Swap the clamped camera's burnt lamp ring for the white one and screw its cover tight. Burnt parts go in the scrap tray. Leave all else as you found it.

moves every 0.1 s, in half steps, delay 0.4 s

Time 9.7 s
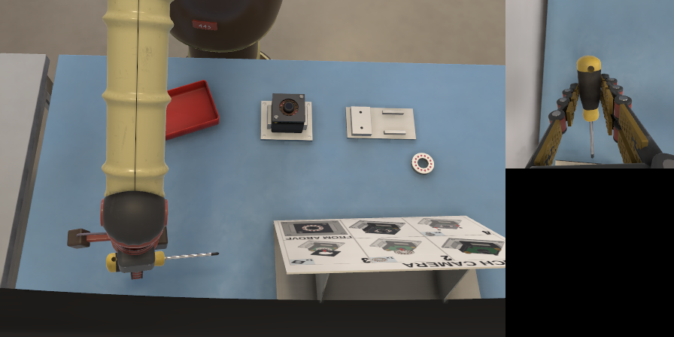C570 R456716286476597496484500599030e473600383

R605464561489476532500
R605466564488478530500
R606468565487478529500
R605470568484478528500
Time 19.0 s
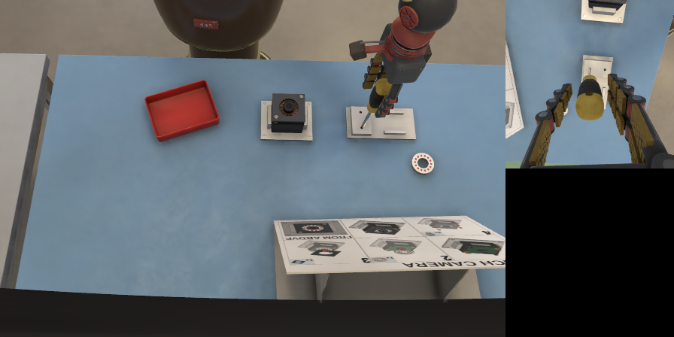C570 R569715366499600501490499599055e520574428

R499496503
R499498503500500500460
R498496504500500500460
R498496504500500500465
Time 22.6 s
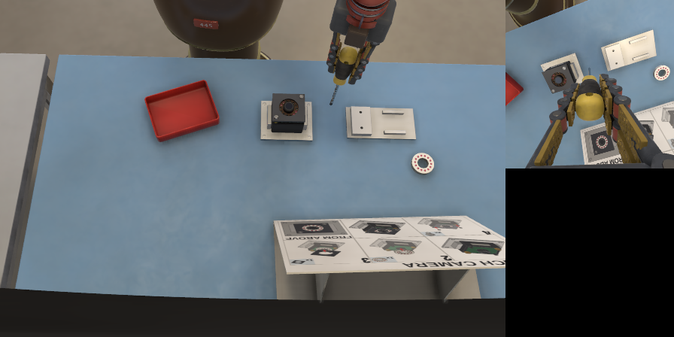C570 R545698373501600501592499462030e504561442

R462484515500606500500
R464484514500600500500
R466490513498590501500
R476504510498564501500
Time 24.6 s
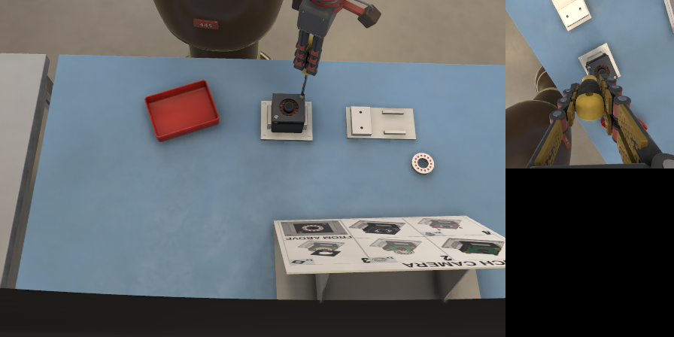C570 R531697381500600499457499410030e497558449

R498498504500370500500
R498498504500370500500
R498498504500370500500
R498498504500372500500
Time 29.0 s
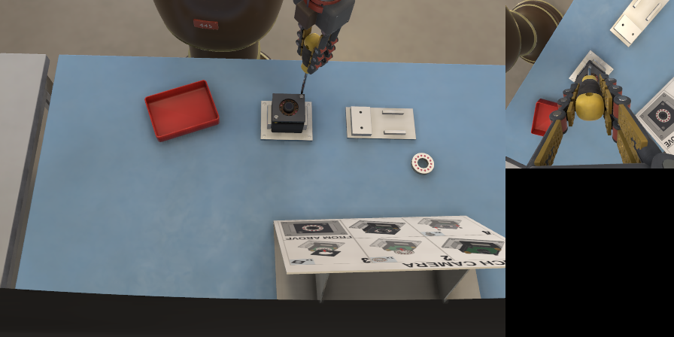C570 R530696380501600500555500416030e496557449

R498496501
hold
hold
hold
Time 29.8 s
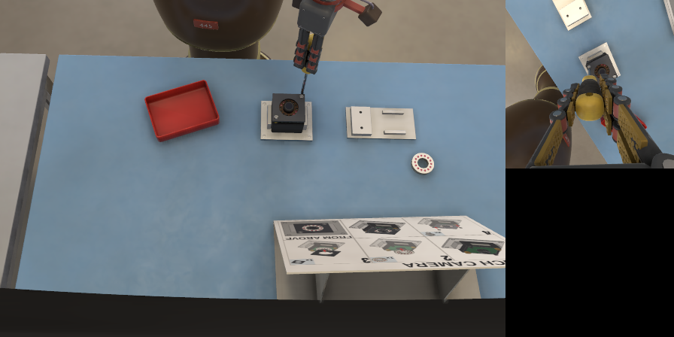C570 R531696381500600499457499410030e496557449

R499498505499376498500
R499498505499372498500
R499498505500372500500
R499498505500372500500
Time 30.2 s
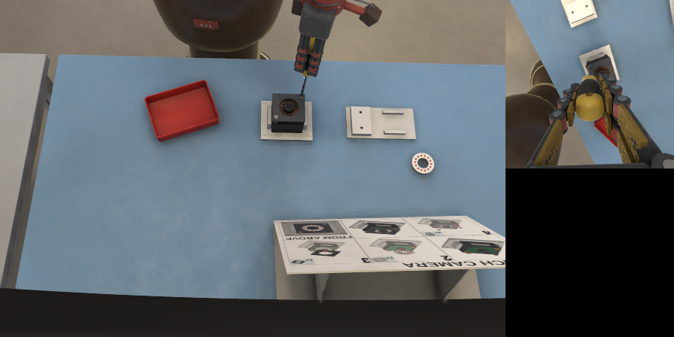C570 R531699381500600499476499403030e497558447

R498498504503370501500
R498498504503370501500
R498498504503372501500
R496498505500372500500
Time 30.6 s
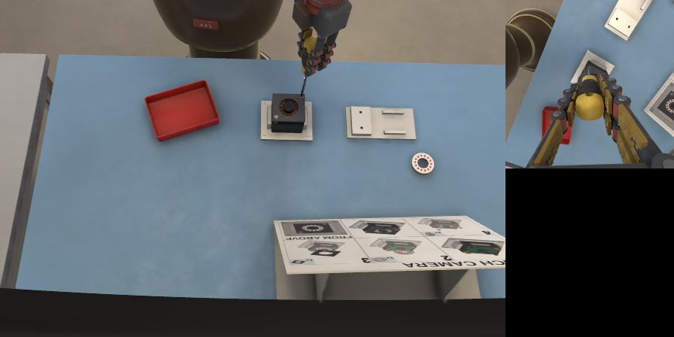C570 R530699380501600499560499420030e497558448

R496498505500372500500
R496498505501370502500
R497498502501370502500
R497498502501372502500
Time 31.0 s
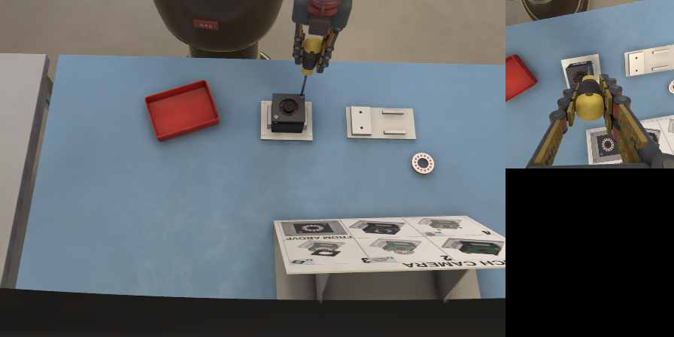C570 R531699379501600500600499497030e497558448

R497498502501372502500
R497496502501372502500
R497498502501370502500
R497498502499370503500
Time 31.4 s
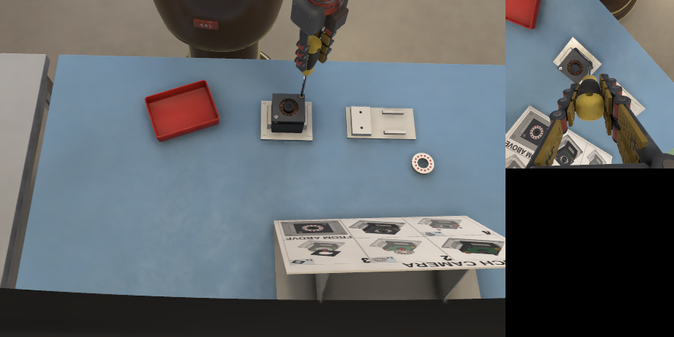C570 R532699378501600500565499576030e496558449

R497498502498370501500
R497498502498372501500
R498498501499372503500
R500496500499380503500
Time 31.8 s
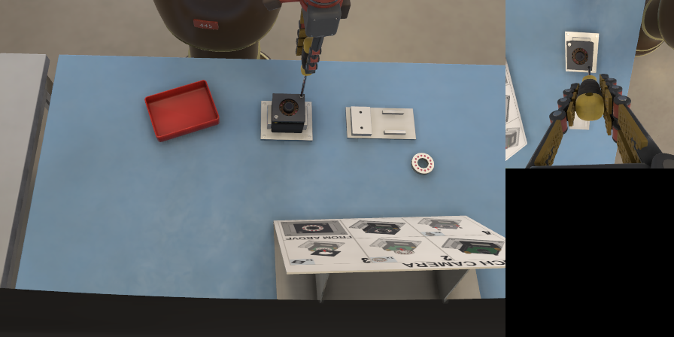C570 R533699379500600501481499598030e497558448

R500488500499420503500
R498478501500474500500
R497478502497544499500
R496488505499596498500
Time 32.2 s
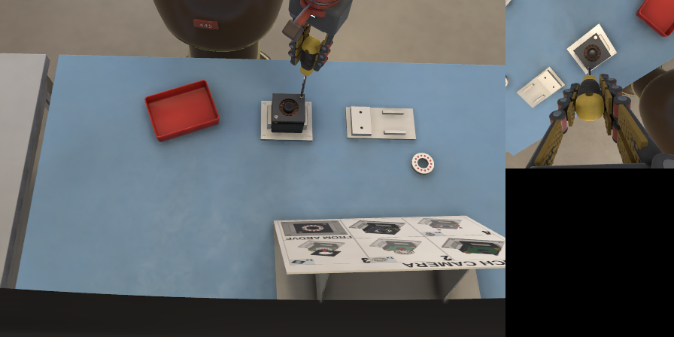C570 R533699381499600500412499547030e497558448

R498496504500624500500
R499498503500628500500
R499496503500628500500
R499496505500628500500
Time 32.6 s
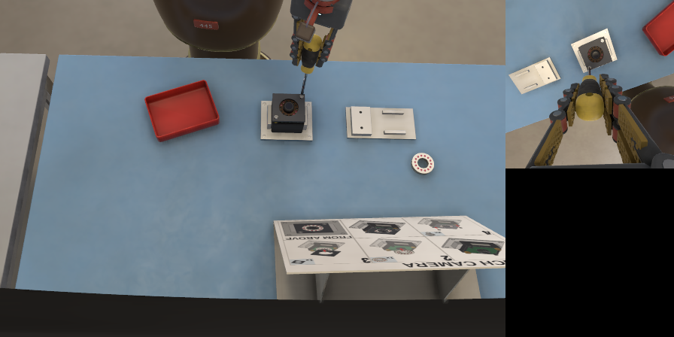C570 R533696380499600499410499544030e496557449

R498494504500628500500
R498496504500628500500
R499496503500628500500
R499496503500630500500
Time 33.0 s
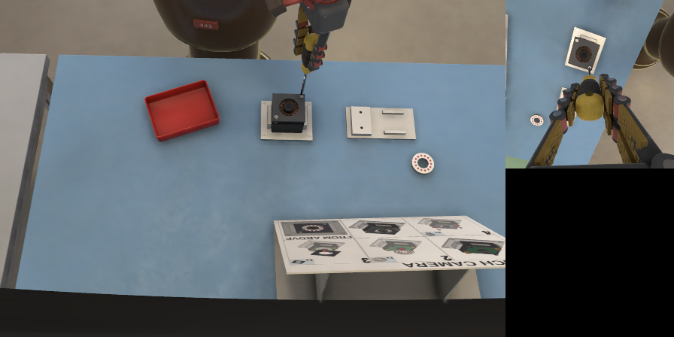C570 R533696379499600500478499597030e496557449

R499496503500630500500
R499496503499628498500
R499496503499628498500
R499496503500630500500
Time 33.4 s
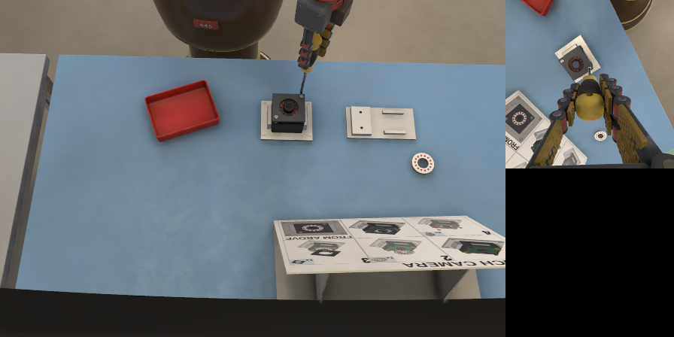C570 R532696379499600501562499579030e496557449

R498496501500630500500
R498496501500628500500
R498496501499628498500
R498496501500628500500
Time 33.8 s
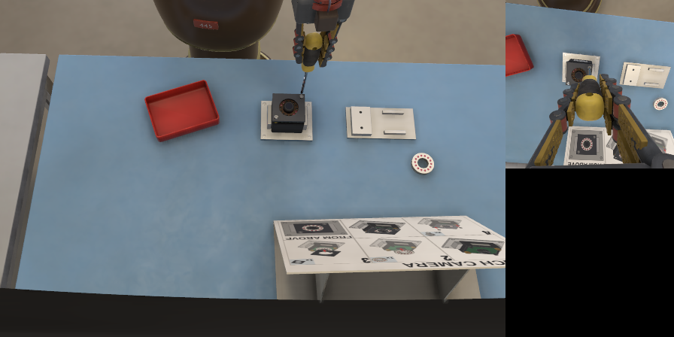C570 R531696379501600501600499501030e496557450

R498496501500630500500
R498496501500630500500
R498496501498628501500
R498496501498620501500
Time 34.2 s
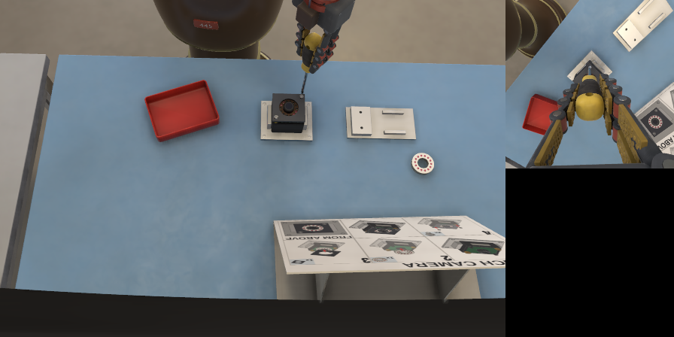C570 R530696380501600500563499423030e496557449

R499496503500580500500
hold
hold
R497496502
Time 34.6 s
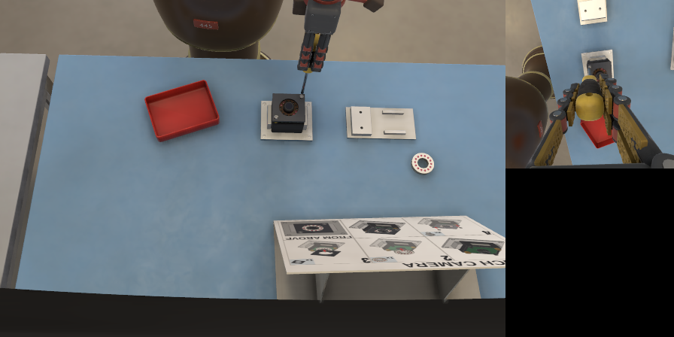C570 R531696381500600499480499402030e496557449

hold
R497496502500502500500
R499498503
R498508501
R497516502499492498500
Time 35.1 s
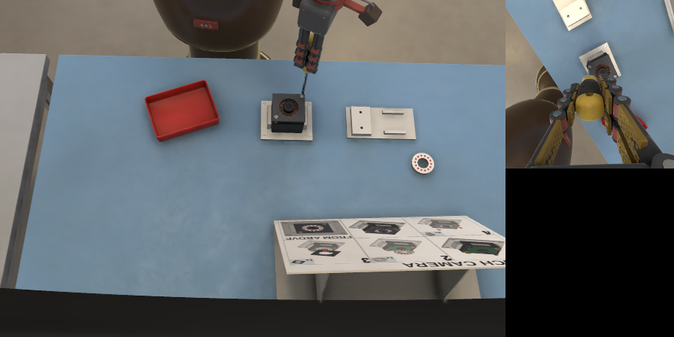C570 R531696381500600500456500410030e497557449

R497514502499450498500
R497504502500404500500
R499498503498378501500
R499498503498372501500
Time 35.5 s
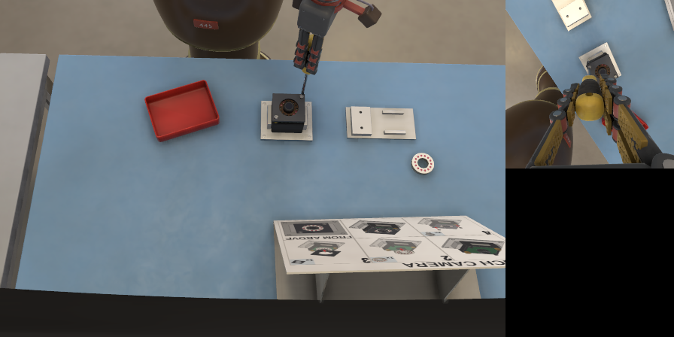C570 R531697381500600500456500410030e497557448

R498498504498370501500
R497498502500370500500
R497498502500372500500
R498498504500372500500
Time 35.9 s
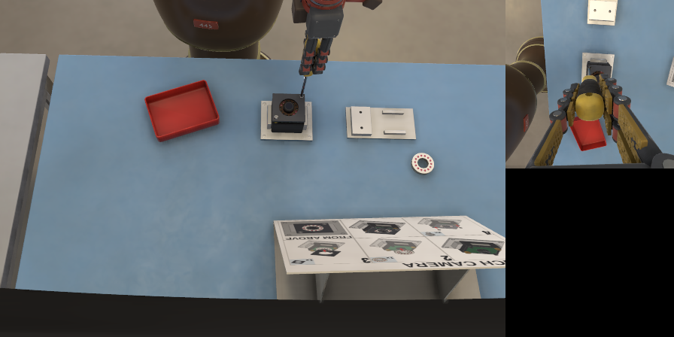C570 R530699380501600500519500402030e497558447

R498498504498372501500
R498498504498370501500
R498498504500370500500
R498498504500372500500
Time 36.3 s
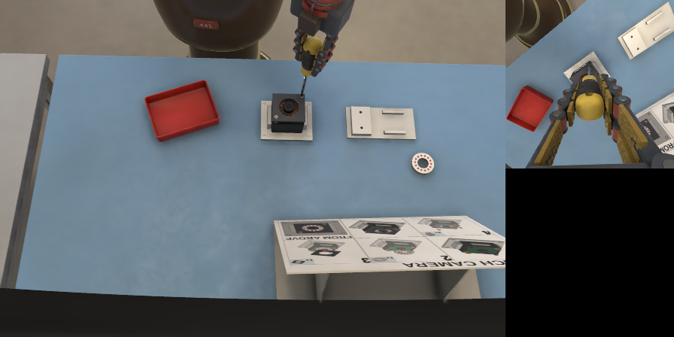C570 R530699379501600501589499454030e497557447

R496498505500372500500
R496498505500372500500
R495498503500370500500
R497498502498370501500
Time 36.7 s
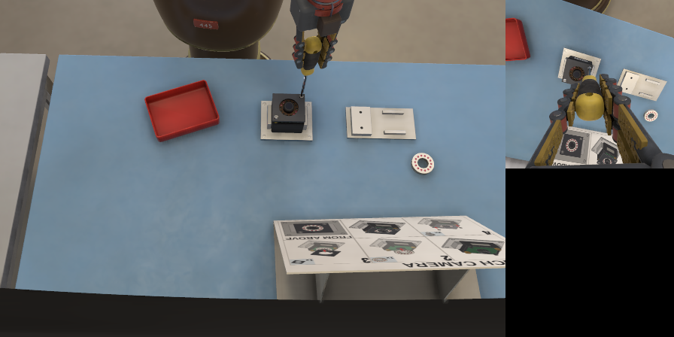C570 R531699378501600501591499540030e497557448

R497498502498372501500
R497498502499372503500
R497498502499372503500
R497498502498370501500
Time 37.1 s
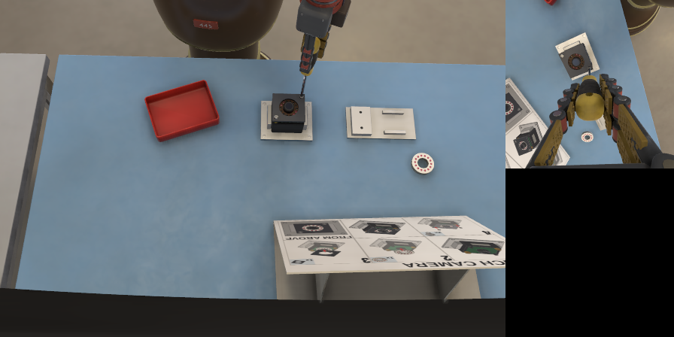C570 R532699379500600501526499597030e497557448

R497498502498370501500
R496496500498380501500
R498488501499422503500
R498478501499474503500
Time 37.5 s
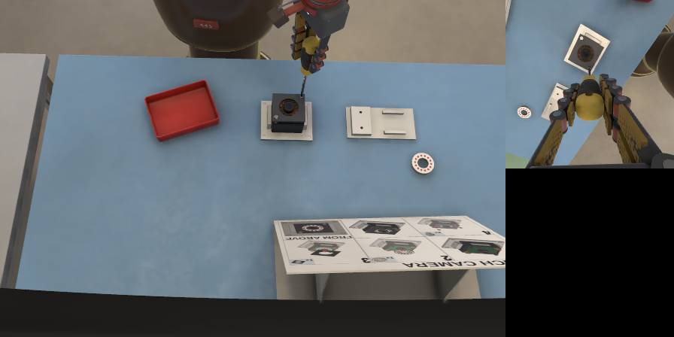C570 R533699380499600500441499581030e497557448

R498478501499542503500
R498486504500596500500
R498496504500624500500
R499496503499628498500
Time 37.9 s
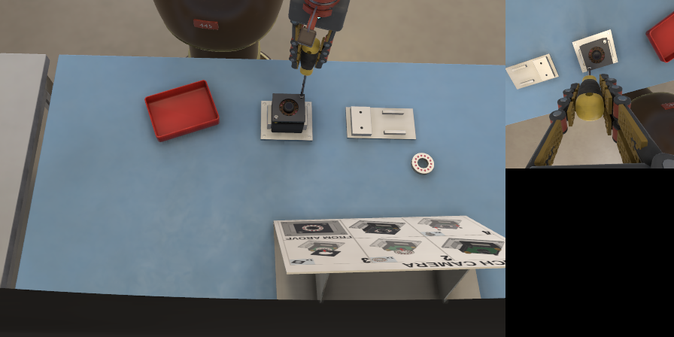C570 R532698381499600500403499526030e497557448

R500496504499628498500
R500496504500628500500
R500496504500628500500
R499496503500628500500
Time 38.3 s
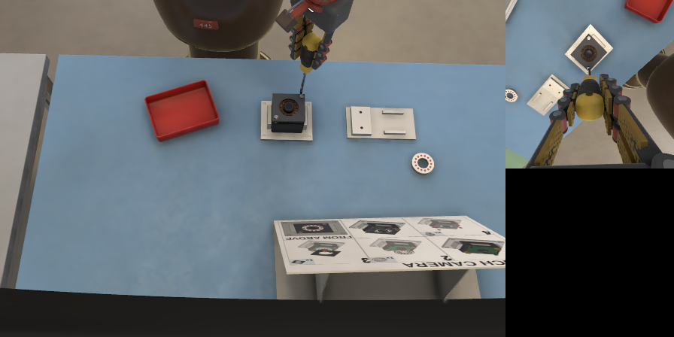C570 R533696380499600500438499579030e496556449

R498496501500630500500
R498496501500630500500
R498496501500628500500
R499496503499628498500
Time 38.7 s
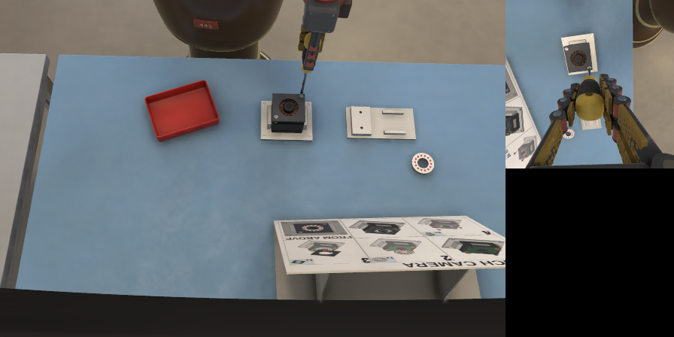C570 R533696379499600501522500598030e496556449

R499496503499628498500
R498496501500630500500
R498496501500630500500
R498498501500630500500
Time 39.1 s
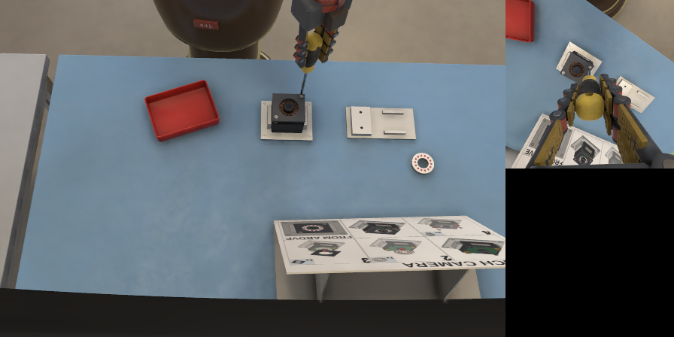C570 R531696378500600501590500544030e496556449

R498498501500628500500
R497496502500628500500
R497494502499628498500
R497496502499630498500
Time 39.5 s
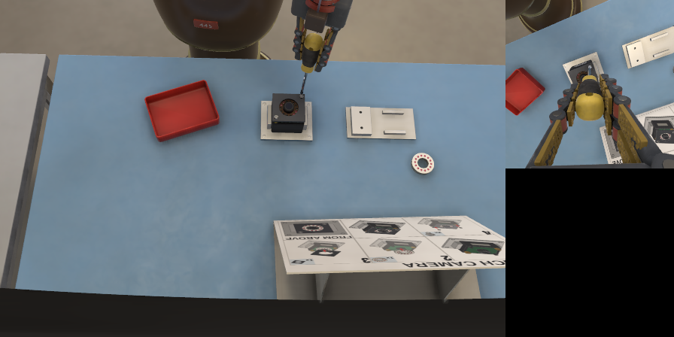C570 R530696379501600500590500457030e496556449

R497496502500630500500
R497496502500620500500
R498496501498578501500
R498498504498532501500
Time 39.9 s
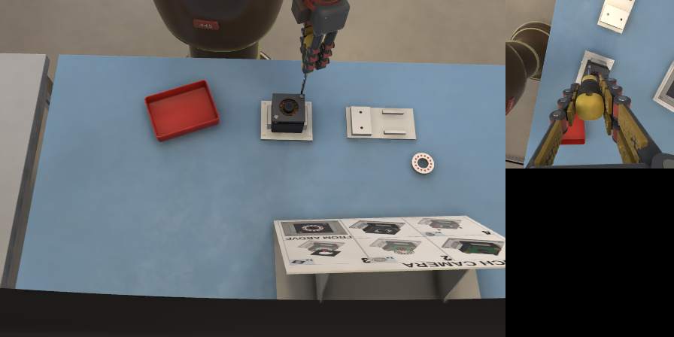C570 R530696380501600500523499403030e496556449

R498496504500506500500
R498496504
hold
R499498503
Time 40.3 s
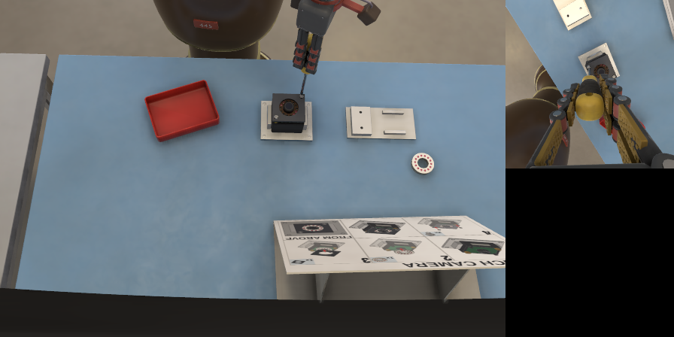C570 R530696381500600499456499410030e496556449

R499500503
R500506504
R499512503
R499512503500474500500
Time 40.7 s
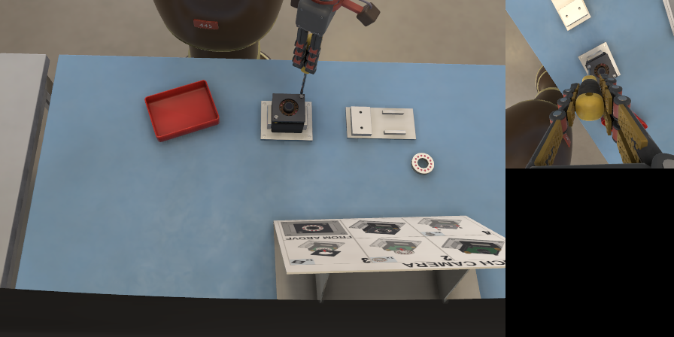C570 R530696381500600499456499410030e496556449

R498504501500428500500
R499498503500388500500
R498498504499372498500
R498498504500372500500
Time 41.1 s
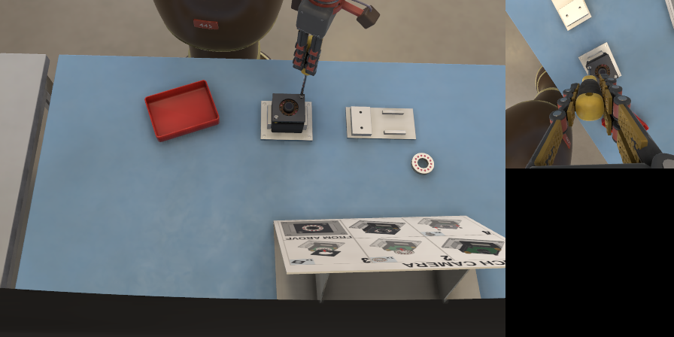C570 R531698381500600499457499410030e497557448

R497498502500372500500
R498498501500372500500
R498498504500370500500
R498498504498370501500
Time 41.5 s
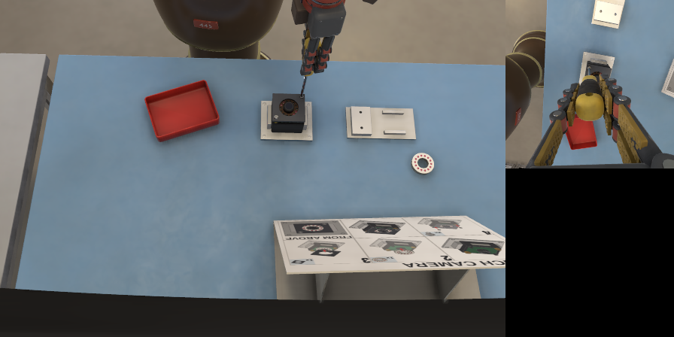C570 R530699380501600499530499405030e497557447

R498498504498372501500
R497498502500372500500
R497498502500372500500
R497498502500370500500
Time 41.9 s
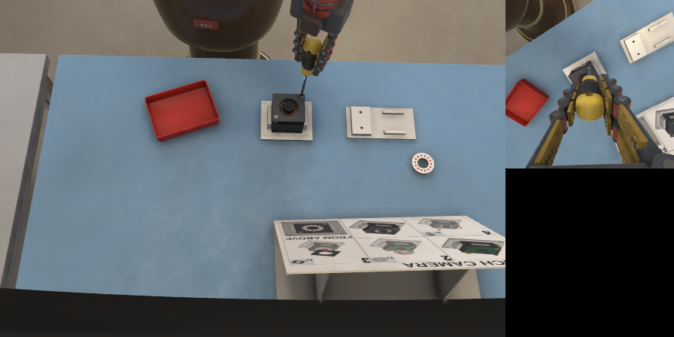C570 R530699379501600501593499464030e497557447

R497498502498370501500
R498498501498370501500
R498498501498372501500
R498498501498372501500
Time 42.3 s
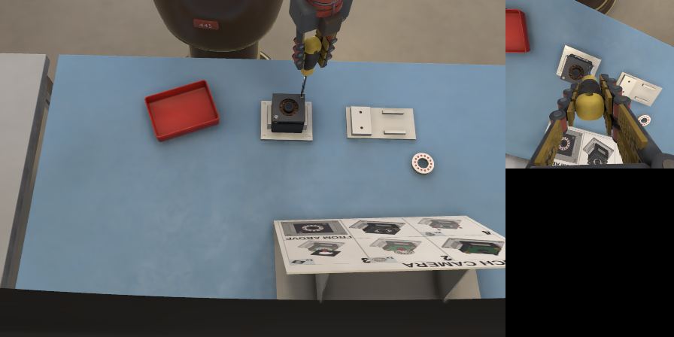C570 R531699378501600501587498549030e497557447

R497498502498372501500
R497498502498370501500
R497498502498370501500
R497498502498370501500
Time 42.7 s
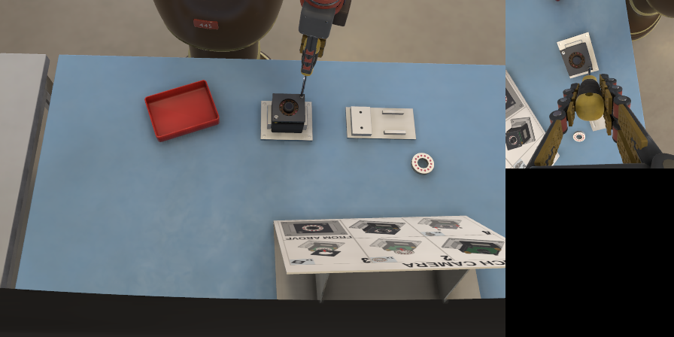C570 R533699378500600502516498599030e497557447

R499498503498372501500
R499492503498398501500
R497482502498444501500
R497478502500510500500
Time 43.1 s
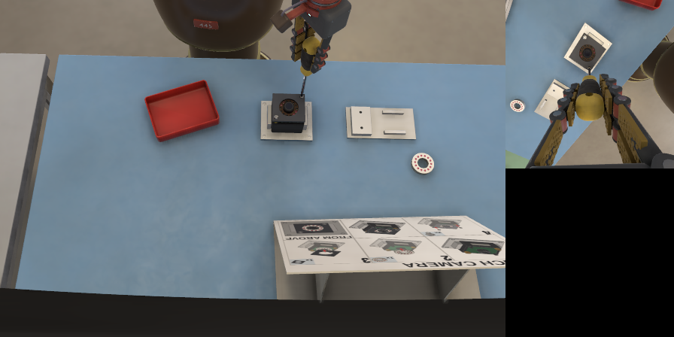C570 R533699380499600501433499574030e497557447

R498484504499574498500
R498494504500614500500
R499498503500626500500
R499496503500626500500
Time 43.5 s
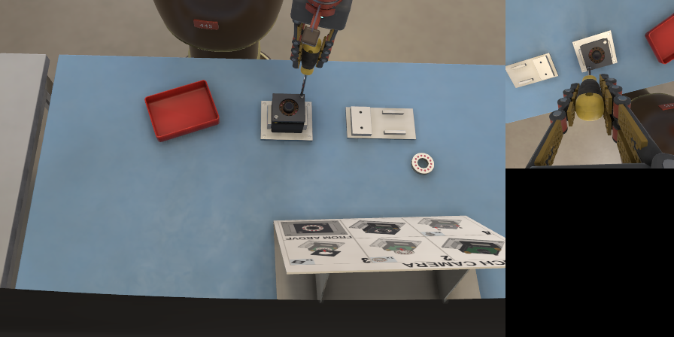C570 R533697380499600500403499525030e497557448

R499496503500628500500
R498496504500628500500
R498496504500628500500
R499496503500628500500
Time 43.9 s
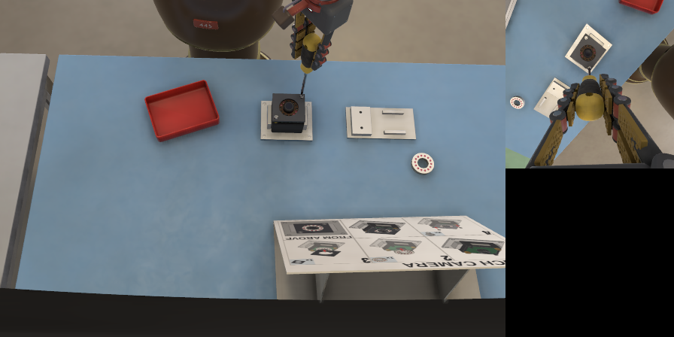C570 R533696379499600500447499585030e496556449

R499496503500630500500
R498496501500630500500
R498496501500628500500
R498496501500628500500
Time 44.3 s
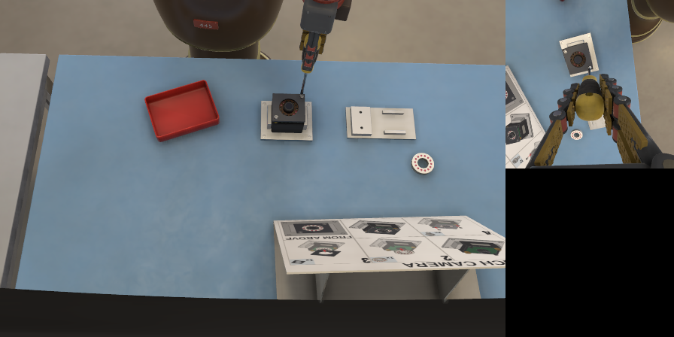C570 R532696378500600501533499594030e496556449

R498496504500628500500
R498496504499628498500
R498496504499628498500
R497496502500630500500
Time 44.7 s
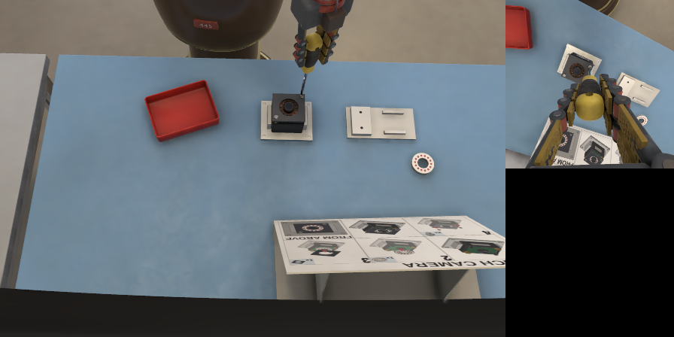C570 R531696378500600501594499533030e496556449

R498496501500630500500
R498496501500628500500
R499496503500628500500
R498496504500628500500
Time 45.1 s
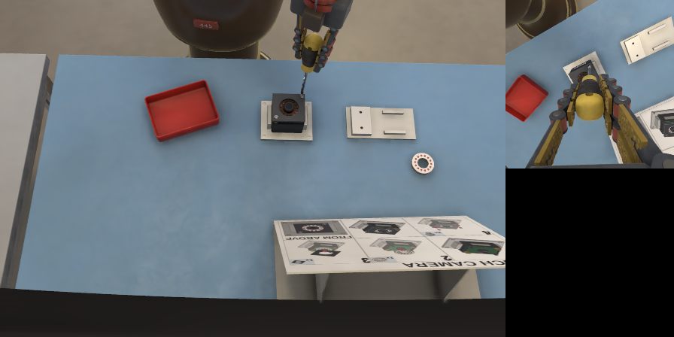C570 R530696379501600500585499448030e496556449

R497496502500628500500
R497496502498602501500
R498496501498556501500
R499496503
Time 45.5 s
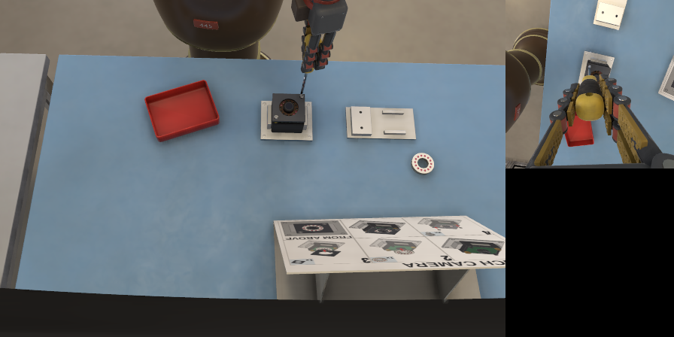C570 R530696380501600500512500401030e496556449

hold
hold
R499500503
R500504504
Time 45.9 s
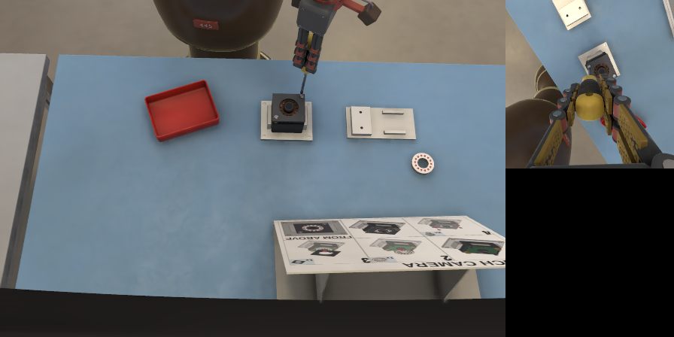C570 R531696381500600499456499410030e497556449

R500510504
R499512505500492500500
R498510504500452500500
R498502504502406499500
R498498504502378499500
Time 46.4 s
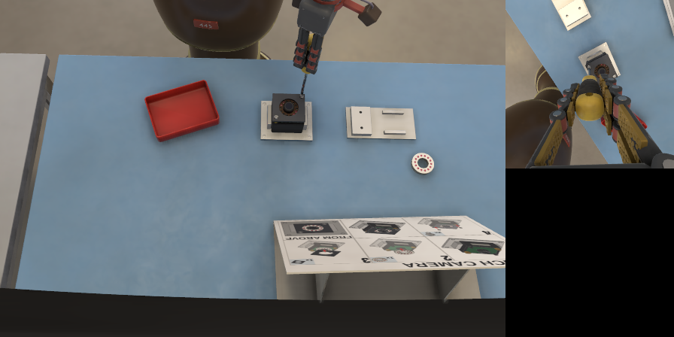C570 R531697381500600499456499410030e497556448

R499498505502370499500
R499498505500370500500
R498498504500372500500
R498498504502372499500
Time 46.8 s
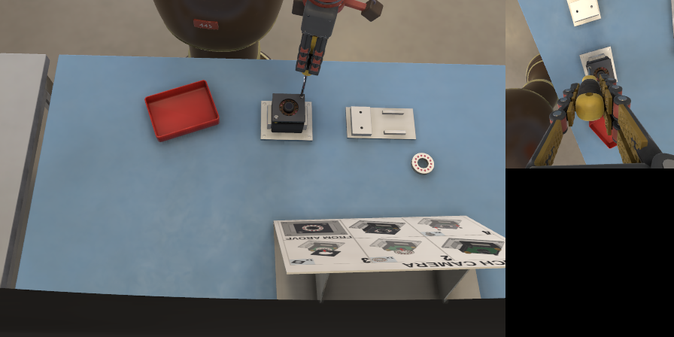C570 R531699381500600499486499401030e497557447

R498498504503372501500
R498498504503370501500
R498498504501370502500
R498498504500372500500
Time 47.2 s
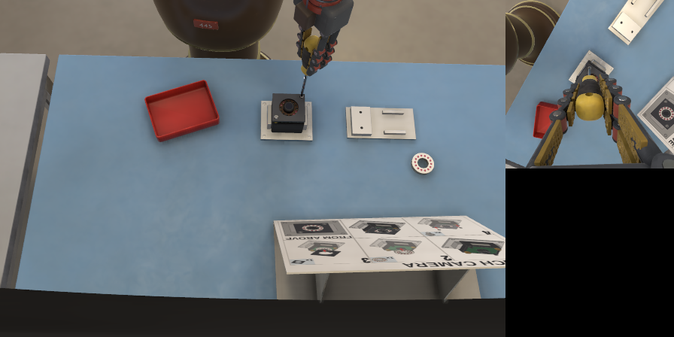C570 R530699380501600499568499427030e497557448

R497498502500372500500
R497498502503372501500
R497498502501370502500
R497498502501370502500
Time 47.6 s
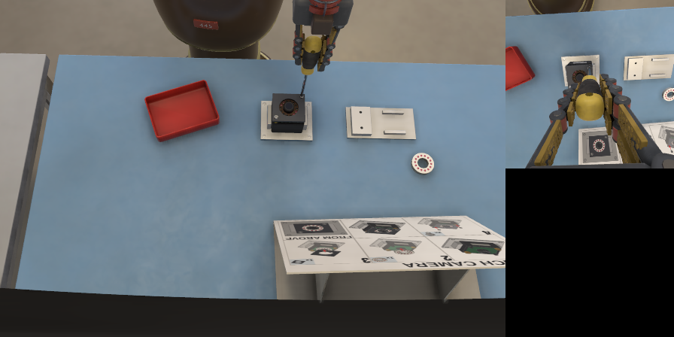C570 R531698379501600500600499508030e497557448

R497498502500372500500
R497498502500372500500
R497498502498370501500
R499498503498370501500
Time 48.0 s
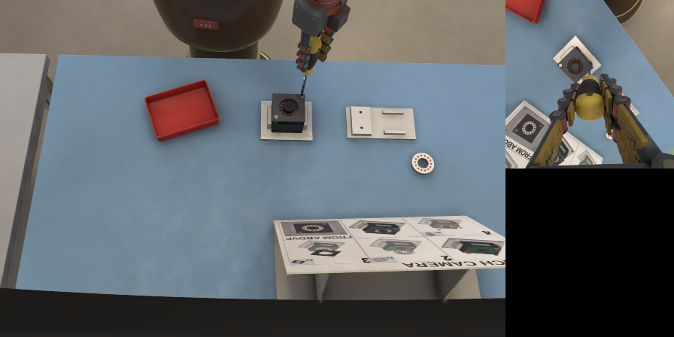C570 R532698378500600501556499583030e497557448

R499498503498372501500
R498498501500372500500
R498496501500380500500
R498488501500420500500
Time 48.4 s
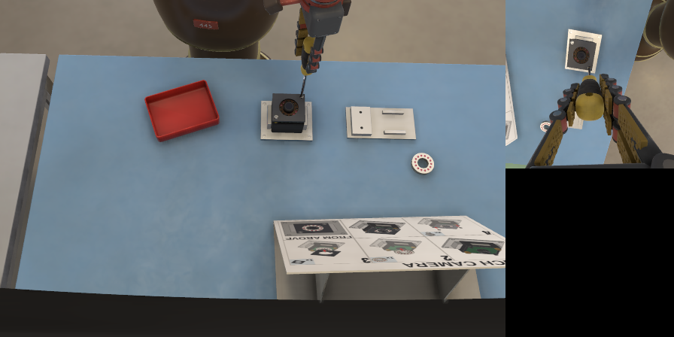C570 R533698379500600501471499596030e497557447

R499480503500474500500
R498480504500544500500
R498488504500596500500
R498494504498624501500
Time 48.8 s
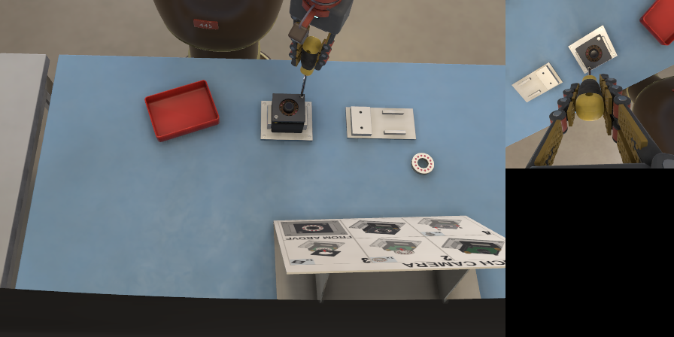C570 R533698381499600500408499539030e497557447

R498496501498628501500
R498496504500628500500
R498496504500628500500
R498496504500628500500
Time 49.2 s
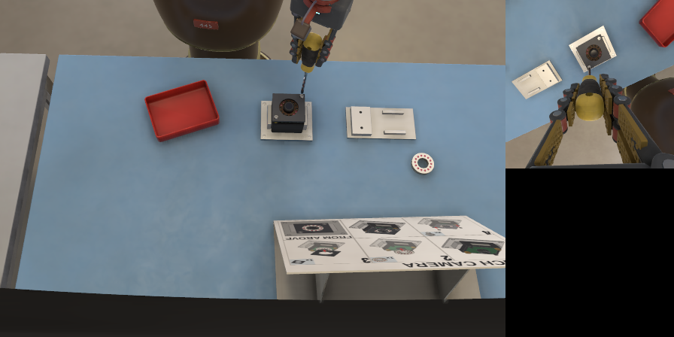C570 R533696381499600500416499554030e496556449

R499496503500628500500
R499496503500628500500
R499496503500628500500
R498496504500628500500
